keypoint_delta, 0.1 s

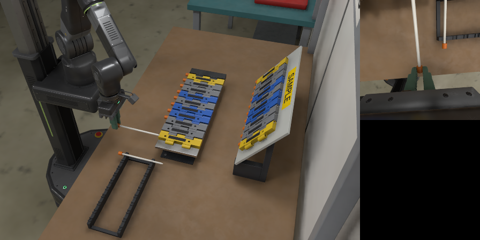R -236 911 903, 0 100 -1, -31 -1 -95, 12. Base. Camera 1009, -1 70 71, 100 1 0

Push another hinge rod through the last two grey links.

R500506558497501491505501513 B500500500
